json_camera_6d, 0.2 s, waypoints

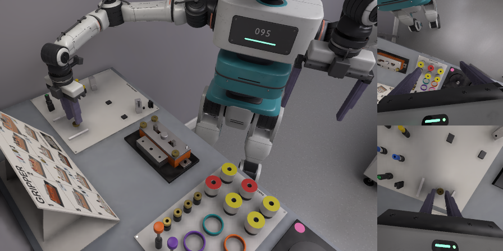R -414 -27 998, -8 70 71, 85 41 -32, 32. L 314 -45 701, -8 70 71, 95 26 -15, 128. Base. Camera 1613, 8 -70 -71
{"right": {"position": [-0.414, -0.027, 0.998], "rotation": [0.516, -0.580, 0.630, 0.853, 0.413, -0.319], "gripper": 0.032}, "left": {"position": [0.314, -0.045, 0.701], "rotation": [0.291, -0.662, 0.691, 0.954, 0.259, -0.153], "gripper": 0.128}, "base": [0.000, 0.000, 0.000]}

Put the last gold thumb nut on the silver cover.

{"right": {"position": [-0.415, -0.019, 1.006], "rotation": [0.517, -0.580, 0.630, 0.853, 0.413, -0.319], "gripper": 0.032}, "left": {"position": [0.314, -0.045, 0.701], "rotation": [0.291, -0.662, 0.691, 0.954, 0.259, -0.153], "gripper": 0.128}, "base": [0.000, 0.000, 0.000]}
